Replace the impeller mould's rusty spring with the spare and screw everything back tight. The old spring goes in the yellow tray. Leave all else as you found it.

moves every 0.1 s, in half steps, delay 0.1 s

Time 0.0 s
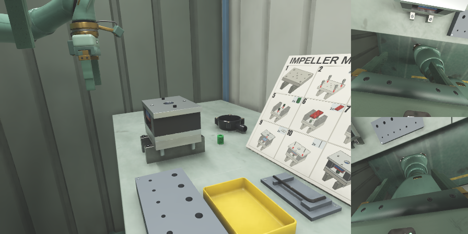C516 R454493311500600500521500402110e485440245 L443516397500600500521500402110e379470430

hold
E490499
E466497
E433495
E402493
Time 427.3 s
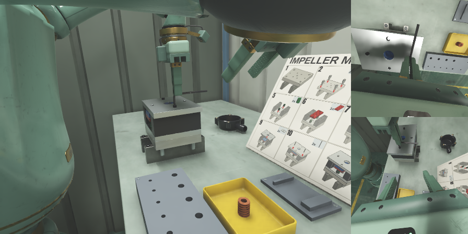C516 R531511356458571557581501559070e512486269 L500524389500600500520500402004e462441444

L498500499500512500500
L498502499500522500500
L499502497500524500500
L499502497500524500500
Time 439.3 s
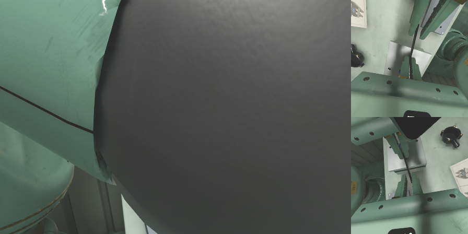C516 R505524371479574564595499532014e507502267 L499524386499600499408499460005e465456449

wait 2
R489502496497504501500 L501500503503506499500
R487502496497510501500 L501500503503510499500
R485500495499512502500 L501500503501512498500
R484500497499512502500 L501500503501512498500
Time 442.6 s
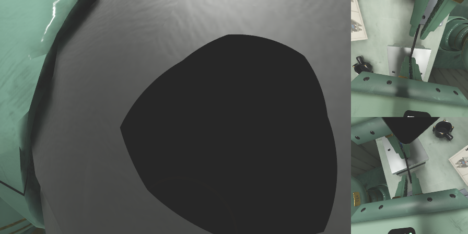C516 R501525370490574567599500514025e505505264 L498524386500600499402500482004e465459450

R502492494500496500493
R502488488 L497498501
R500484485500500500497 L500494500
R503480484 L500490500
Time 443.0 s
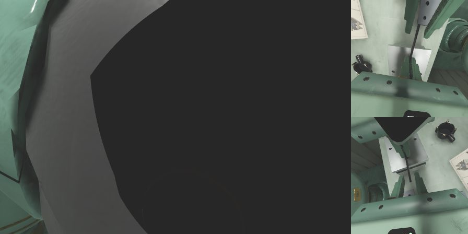C516 R502523369487574566598500518027e505503263 L498524386500600499402500480004e465458450

R502476480500500500504 L498488499
R503476478 L498488499
R502478480 L498488499
R504480482 L500490500
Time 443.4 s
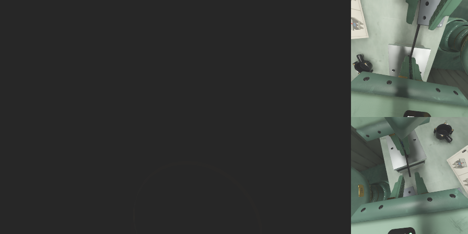C516 R502518365487574566598500518028e504501260 L498522386500600500402500480004e465457450

R502482486 L500492500
R501488492
R499496497500500500505 L498498499
hold
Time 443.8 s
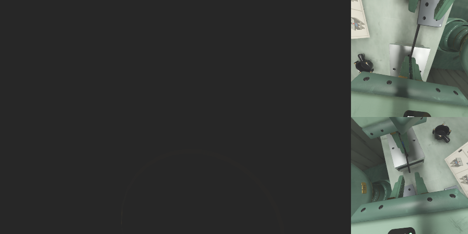C516 R503515362487574566598500518028e504498257 L498520386500600500402500480004e464456450

R499500502500500500497
hold
R498498499
hold
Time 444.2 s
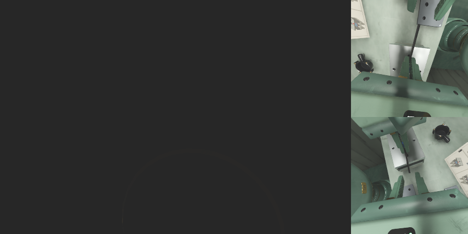C516 R503515362487574566598500518030e504498258 L498520386500600500402500480004e464456450

hold
hold
R503498503 L499498504500492500500
R506496506500498500500 L498496506500484500500
R507496511500494500500 L495496509500482500500
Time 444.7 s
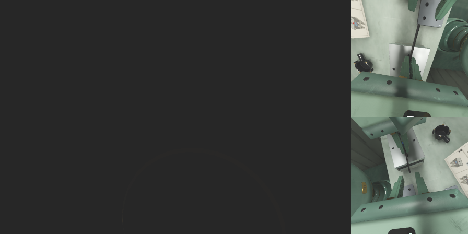C516 R503515362488574566598500518030e504498258 L498520386500600500403500478004e464456450

R508496513500492500500 L494496511500480500500
R512496516500490500500 L496494513500478500500
R513496519501488498500 L496494513500478500500
R515496519501488498500 L495494515500476500500
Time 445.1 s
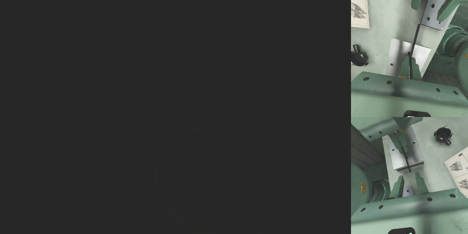C516 R505514365483574565597501524030e506498261 L498520389500600500407500463004e462453451

R516494522500488500500 L494494519500474500500
R515494524498488499500 L495496522502474501500
R513494525500486500500 L495496522500474500500
R512496527500486500500 L493498521500472500500
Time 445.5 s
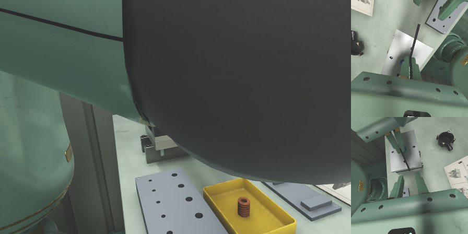C516 R509513370477574563594500533030e509496268 L497519393500600500416500446004e460451454

R512498527500486500500 L493500523500472500500
R510496528501486498500 L493500523500472500500
R505496529500484500500 L492498525499470502500
R503498530500484500500 L494498525499470502500
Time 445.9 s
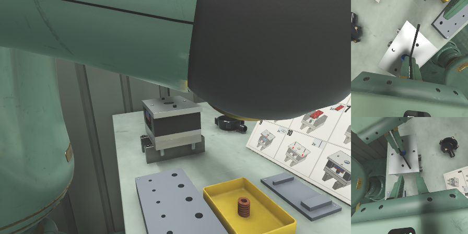C516 R512513376470574560590500544030e512495276 L496519398500600500429500429004e456449457

R502500532501484498500 L494500525500470500500
R500500532500484500500 L492500525500472500500
R498498533500484500500 L492498525500472500500
R498500533500486500500 L492500525502470501500
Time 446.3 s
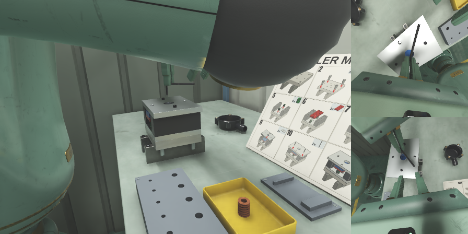C516 R513513384462574555583501556030e514492288 L494519404500600500450499414004e451447461

R498502533501486498500 L492500525502472501500
R497504530501484498500 L492500525500472500500
R497504530500484500500 L493498523500474500500
R495504530500486500500 L493498523500474500500
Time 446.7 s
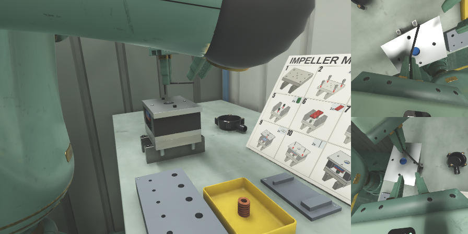C516 R512513391456574550575500566030e515489298 L493519410500600500470500405004e447446464

R493504529500486500500 L496500520500474500500
R493504527501486498500 L495504517500476500500
R494504525501486498500 L495506517500478500500
R494504525500488500500 L495506517501480498500
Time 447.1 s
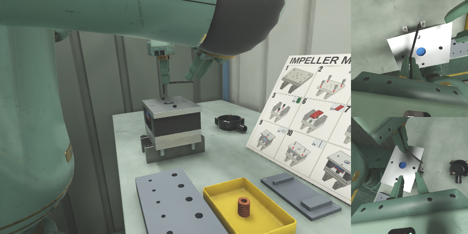C516 R511514396451574546568500573030e514488305 L492519414500600500486500401004e445446466

R493504523500488500500 L495508515501482498500
R494504519500488500500 L496506513500484500500
R497504516500490500500 L497504510500488500500
R498502514501490498500 L498504508500492500500
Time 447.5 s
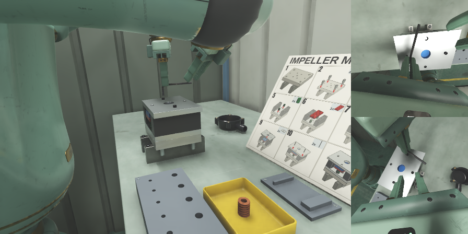C516 R510515402446574540561501579030e513486313 L491521417500600500501500400004e442446467

R497500510501492498500 L496504507
R496500505500496500500
hold
hold
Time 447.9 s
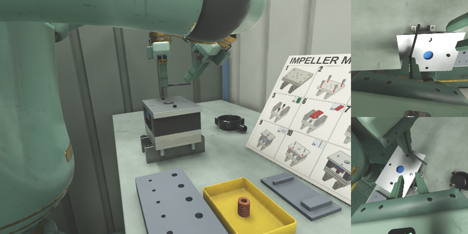C516 R510516404444574537556500583030e511484317 L490522419500600500504500400004e441446468

hold
hold
R498500499
R500502500
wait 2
